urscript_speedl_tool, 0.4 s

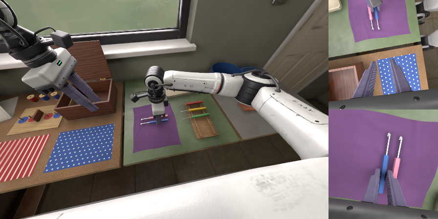R -30 481 305, 0 100 0, -17 0 99, 16. L -251 295 258, 20 98 4, 17 1 -99, 32. Base. Head -10 52. Camera 497, 0 79 62, 100 0 0

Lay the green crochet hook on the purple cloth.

speedl(in_tool([0.000, 0.000, -0.037, 0.00, 0.00, 0.00]), a=5) # right
rq_move(223) # right
speedl(in_tool([0.000, 0.000, 0.000, 0.00, 0.00, 0.00]), a=5) # left
rq_move(191) # left
set_base([0.000, 0.000, 0.000])
set_head([0.00, 0.00])
